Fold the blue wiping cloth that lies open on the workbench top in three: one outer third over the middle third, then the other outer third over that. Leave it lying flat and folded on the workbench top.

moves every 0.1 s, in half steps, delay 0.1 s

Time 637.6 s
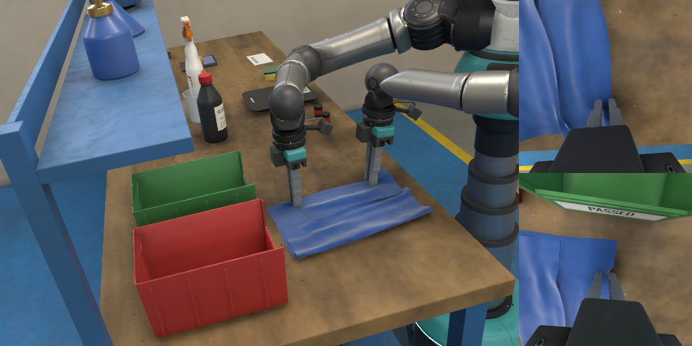C530 R501650478500600500474500597011e515595544 L544650491489599497474500597011e603586450

L500506500499500497495
L501506498500500500500
R499508502 L501506498
L501506498500500500495
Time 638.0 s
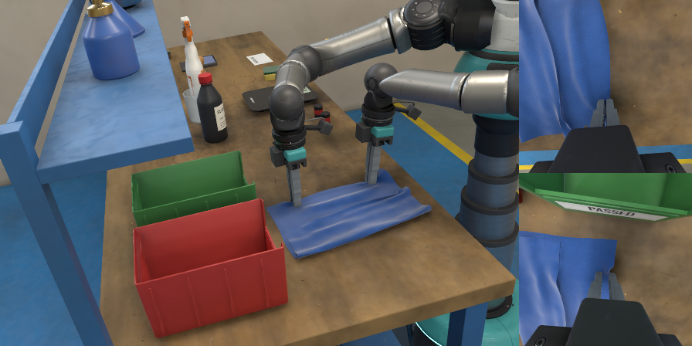C530 R501650478500600500474500597011e515595544 L544650491490599497474500597003e602586450

hold
hold
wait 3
R500496500
R500492500501498498500
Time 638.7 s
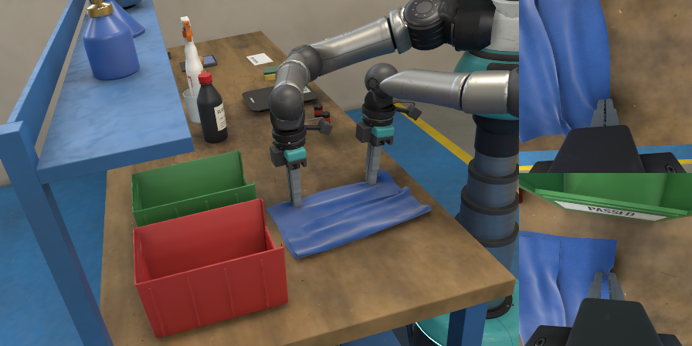C530 R501650478500600500474500596011e515595544 L544650491489599497474500597001e602586450

hold
hold
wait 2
R499500497500500504516
R500500496498500508500
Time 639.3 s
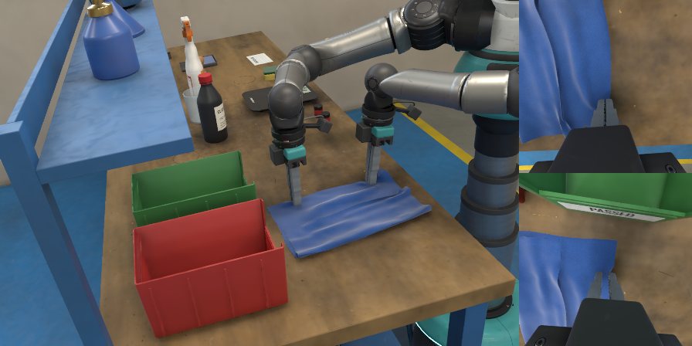C530 R501649478501600500473500596011e515595544 L544650491489599497474500597001e602586450

R502500496499500513500
R501500498499500513500
hold
hold
